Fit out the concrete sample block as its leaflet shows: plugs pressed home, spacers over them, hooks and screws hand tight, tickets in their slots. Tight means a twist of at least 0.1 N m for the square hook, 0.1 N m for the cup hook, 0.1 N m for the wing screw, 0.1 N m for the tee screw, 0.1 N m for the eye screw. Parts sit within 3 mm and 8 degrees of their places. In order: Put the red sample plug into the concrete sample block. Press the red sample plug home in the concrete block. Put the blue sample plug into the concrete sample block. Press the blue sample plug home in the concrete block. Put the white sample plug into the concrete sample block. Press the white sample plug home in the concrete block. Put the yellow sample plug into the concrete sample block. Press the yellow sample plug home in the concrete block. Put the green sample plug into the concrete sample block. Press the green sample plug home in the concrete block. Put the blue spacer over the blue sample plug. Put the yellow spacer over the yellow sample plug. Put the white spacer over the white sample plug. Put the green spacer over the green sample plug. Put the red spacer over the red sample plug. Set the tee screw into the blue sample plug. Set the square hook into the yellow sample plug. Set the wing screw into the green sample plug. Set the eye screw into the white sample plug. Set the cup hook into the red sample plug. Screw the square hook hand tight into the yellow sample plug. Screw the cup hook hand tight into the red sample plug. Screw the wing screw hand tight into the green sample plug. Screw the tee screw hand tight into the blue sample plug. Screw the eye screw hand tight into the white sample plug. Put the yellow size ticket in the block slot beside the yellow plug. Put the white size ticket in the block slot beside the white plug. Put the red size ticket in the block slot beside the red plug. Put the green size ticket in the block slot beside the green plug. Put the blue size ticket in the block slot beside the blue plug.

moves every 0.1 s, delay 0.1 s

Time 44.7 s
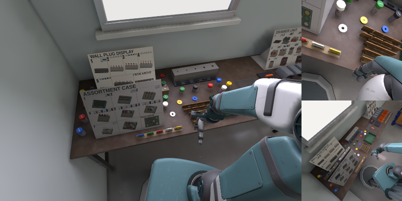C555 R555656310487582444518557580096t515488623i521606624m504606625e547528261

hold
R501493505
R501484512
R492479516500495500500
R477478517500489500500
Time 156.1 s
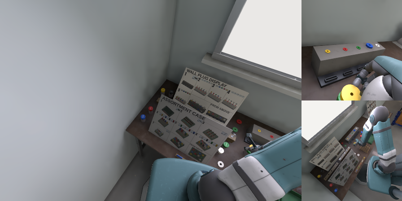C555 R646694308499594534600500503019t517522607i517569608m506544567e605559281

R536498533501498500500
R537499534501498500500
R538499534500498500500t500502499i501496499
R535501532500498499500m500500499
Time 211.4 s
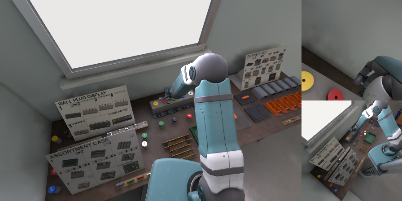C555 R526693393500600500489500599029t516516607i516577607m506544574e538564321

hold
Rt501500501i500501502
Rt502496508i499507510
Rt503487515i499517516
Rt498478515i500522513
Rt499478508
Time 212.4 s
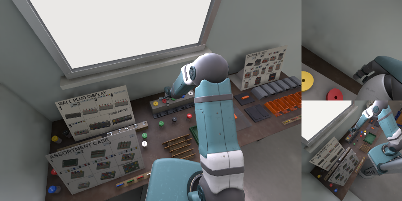C555 R526693393500600500489500599071t516488623i515605624m506544574e538564321

hold
hold
hold
R493500497498494496500t500509502i500488502
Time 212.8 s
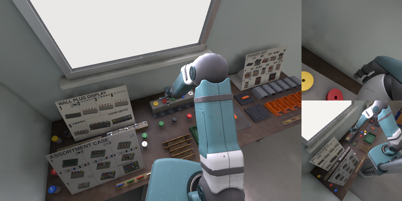C555 R526693393500600500489500599072t515488623i515605624m506544574e538564321

R486499493496487493500t500513502i500483502
R480497490495482490500t500513501i500485501
R476496487494477488500i500489500
R472497486494474487500i500489500
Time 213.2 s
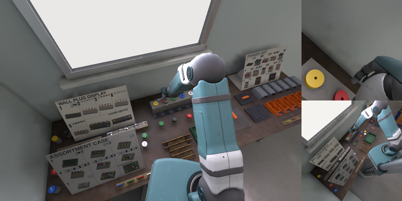C555 R520692389512599496469508595051t515500625i515588626m506544574e533562319

R470498485494474488500t500501498i500489500
R470498485494474488500t500502498i500489500
R471497484494473489500t500508499i500488500
R472498483494473489500t500511500i500494500
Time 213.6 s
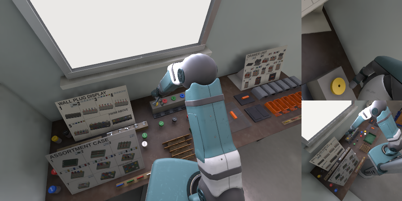C555 R509691383532595496437524574039t515505624i515574626m506544574e526561317

R472498482495473490500t500512500i500495500
R473499482495472490500t500511500
R474500482494472490500t500511500
R473500482494472491500t500501500i500497499
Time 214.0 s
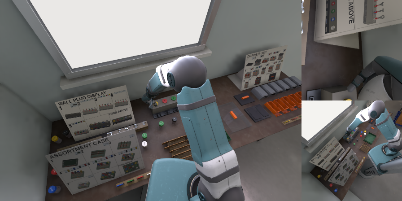C555 R498690376547588506418541540021t515519624i515568626m507544574e518562314

R472500482495472492500t500504499i500493498m500500497
R473499482495472492500t500501500i500499500m499500500
R475498482494472492500t500505499i500498499m500500499
R476498483494472493500t501506499i501497499m500500497
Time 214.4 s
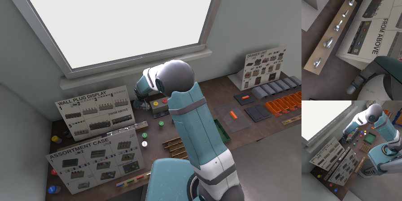C555 R486689369552583521416553499016t515523624i515564625m506544573e510563311

R475498483494472493500t500501500i500502500m500500501
R475499482494472494500t500502500i500499500m500500501
R476500481494472494500t500503500i500498500m500500498
R476501482494472494500
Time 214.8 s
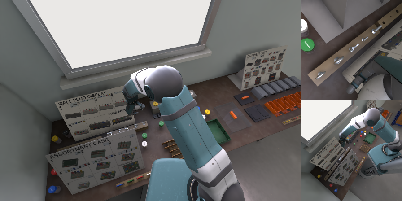C555 R475689362548580536430560460011t516527624i516563624m506544573e503565308

R476501483493471494500t499499501i499505501m500500502
R477502484493471495500m500500502
R479503485493472495500m500500502
R479502485492472496500t500499500m500500502
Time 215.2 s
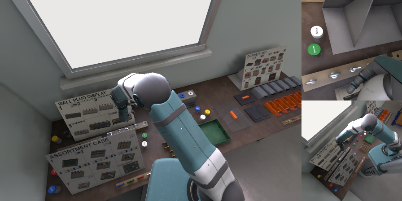C555 R464690355536581546460558429013t515527625i515566625m506544573e495569306

R478502485491472496500
R478502484491472496500
R477503484491472496500
R476502484490472497500
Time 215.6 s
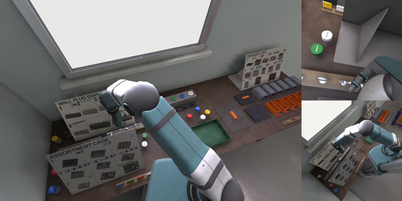C555 R454691348521585548499549413014t515526624i515567625m507544575e488575303

R476502485490472497500
R477502486489473497500
R477503486488473497500
R476503486488473498500
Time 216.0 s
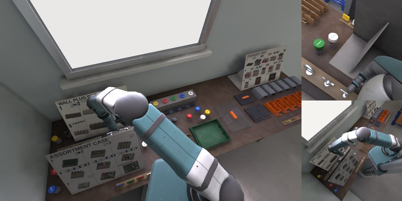C555 R443692341506592538538533414014t515526624i515567625m507544575e481584300

R474504486487474498500
R476508487488477498500
R481513489490481499500
R490516494494489500500
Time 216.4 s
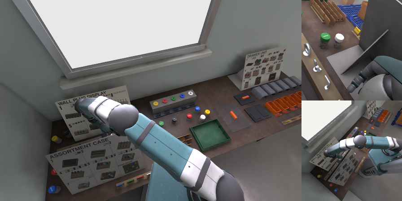C555 R432695334498598521568517429014t515526624i515567625m507544575e475598298

R498517498
R501511500
hold
hold
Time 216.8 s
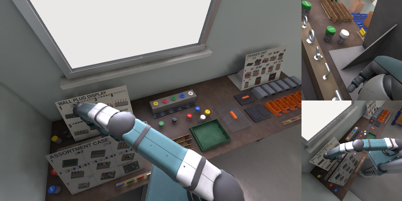C555 R430700333497598517573514433014t515526624i515567625m507544575e474603298

hold
hold
R503508500
R504516500500501500500
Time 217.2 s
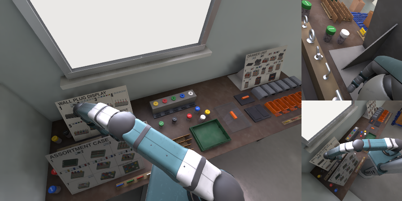C555 R431702333496598517573514433014t515526624i515567625m507544575e474603298

R502518500
R500515500
R500508500
hold
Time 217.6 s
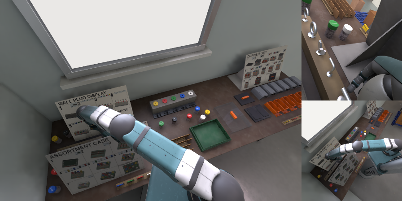C555 R431708333497598517572514432014t515526624i515567625m507544575e474608298

R500500500
hold
Rt500506500i500496500
hold
Rt500505500i500495500
Rt500505500i500495500
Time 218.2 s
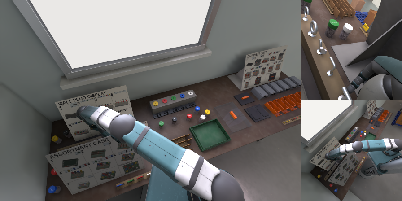C555 R431708333497598518572514432008t515531624i515564625m507544575e474608298

Rt500504500i500495500
Rt500505500i501495500
Rt500505500i501495500
Rt500505500i501495500
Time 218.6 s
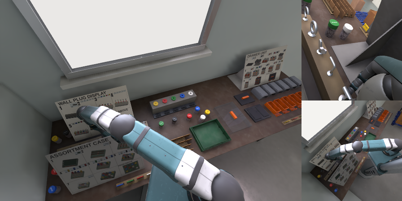C555 R431708333497598518572514432000t515536625i516558626m506544575e474608298

Rt500502499i500497499
Rt501506497i501494497m500500497
Rt501507497i501494497
Rt501508498i501493498m500500497
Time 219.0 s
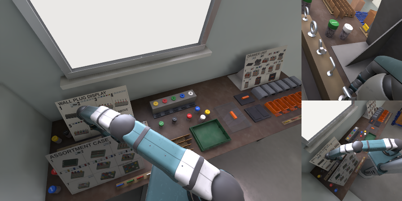C555 R431708333497598517572514432000t515537624i516556625m507544573e474608298

Rm500500497
Rt500506498m500500497
Rm500500497
hold
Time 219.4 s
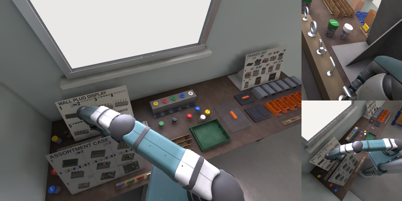C555 R431708333497598518572514432000t515538624i516556626m507544569e474608298

R500498500t501507498m500500497
R501495501
R501490501
R500486501m500500498
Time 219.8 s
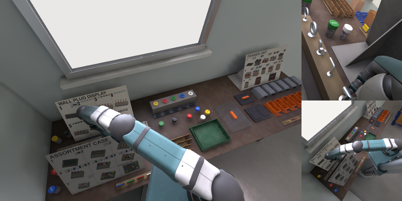C555 R431706334497598517572514432000t515538624i516556626m507544566e474606299

R499481500
R500478500
R500479500
R501484500
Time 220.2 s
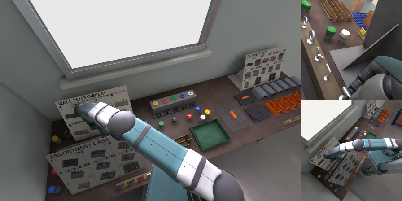C555 R431698334496598518572515432000t515538624i516556626m507544565e475599298

R500491500
Rt501506498i501494498
Rt501504499i501496499m500500501
Rm500500502
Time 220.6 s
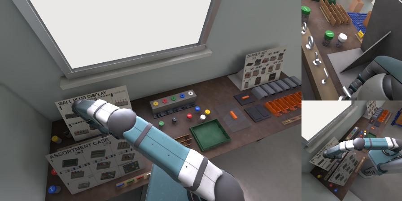C555 R431695334497598517572514432000t515538624i516557626m507544565e475598298

R502498500501501500500
R507491502503505500500m500500502
R514483504506510501500
R521473506509517501500
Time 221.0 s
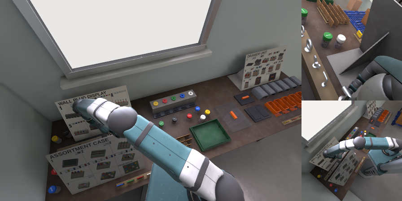C555 R434691335498597522566518428000t515538624i516557626m507544567e477591298

R527467507511522501500
R530473509512526501500
R531482511512528501500i500494498
R530492512512528502500t501505499
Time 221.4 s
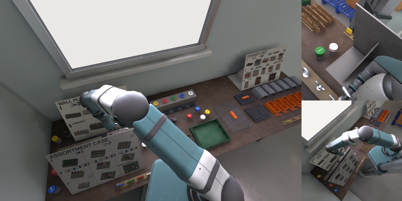C555 R447680339507592539535534413000t515537624i516557626m507544568e486572298

R529499513511529502500t501506499i501493498m500500499
R528501514510529502500t501507498m500500498
R526501514510529502500
R524502515509529503500m500500498
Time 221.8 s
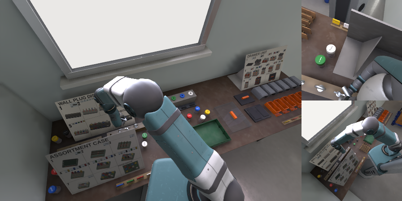C555 R460680345524585547495549413000t515538624i516557626m507544566e494564300

R523503517509529503500i501492497
R524501518508529503500
R524500519508530504500
R524501520508530504500
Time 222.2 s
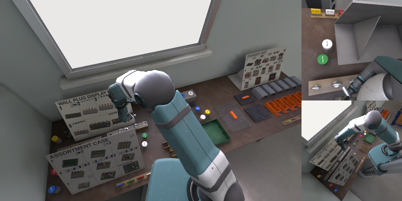C555 R471681353541581543456558432000t515538624i516556625m507544565e501561303

R523501521507529504500
R523500521507529504500
R524499521507530505500
R525499523506530505500
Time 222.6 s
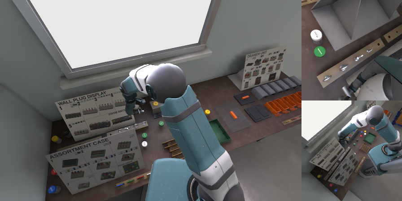C555 R482681362552580530428560465000t515538624i516556625m507544565e509559307

R526500525506530505500
R528499524506529506500
R530498523506529506500
R532498523506529506500
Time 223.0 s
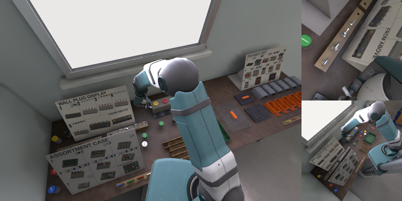C555 R494681372555583512416555506000t515538624i516556625m507544565e517559311

R533499523506529507500
R533500524506530507500
R534499525506529507500
R535498525506529507500
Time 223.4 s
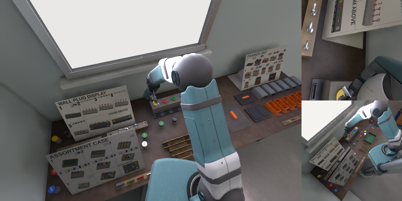C555 R508681381548588496423544547000t515538624i516556625m507544565e525558314

R537497523506529508500
R539496522506529508500
R541495521507529508500
R540496520507528509500
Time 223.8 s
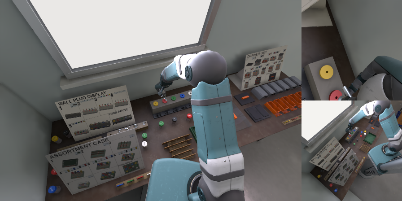C555 R524679391532594486448530580000t515538624i516556625m507544565e535558316

R539497519507528509500
R540497518507528510500
R541496516508528510500
R542497514508527510500
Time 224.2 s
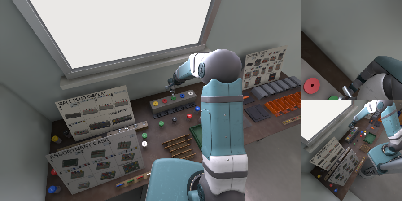C555 R540678398511599487484515598000t515537624i516556625m507544565e544558317

R543498514509527511500
R541501513509526511500
R537504511508523510500
R524510506505514506500
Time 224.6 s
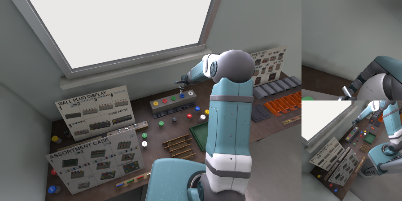C555 R556678404491600499521503598000t515537624i516556625m507544565e552560318

R511515503502506502500
R503512501
hold
hold
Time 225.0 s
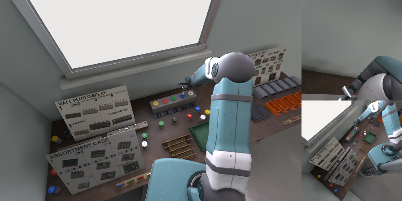C555 R558683405489599501526502597000t515537624i516556625m507544565e553563320

hold
R500505500501500500500
R500510500
R500510499
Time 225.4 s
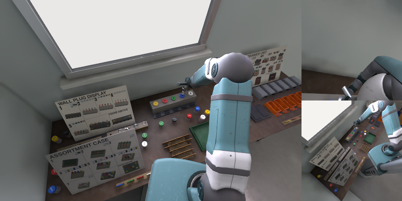C555 R558685405489599502526501597000t515537624i516556625m507544565e554564321

R500508499
R500507500
R501507501
R501507500
